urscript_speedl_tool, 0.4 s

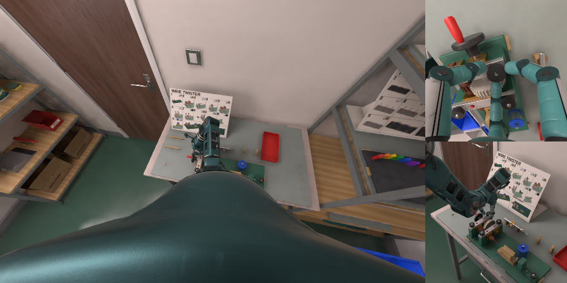R -67 785 379, 0 100 0, 86 0 51, 31, tips 0 -25 151, 20 12 151, -20 11 151. Base. Camera 912, 0 87 50, 100 0 0

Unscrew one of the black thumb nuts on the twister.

speedl(in_tool([0.001, -0.001, 0.004, 0.00, 0.00, 1.00]), a=5)
rq_move(201)
set_thumb([0.000, 0.000, 0.000])
set_index([0.000, 0.000, 0.000])
set_middle([0.000, 0.000, 0.000])
set_base([0.000, 0.000, 0.000])
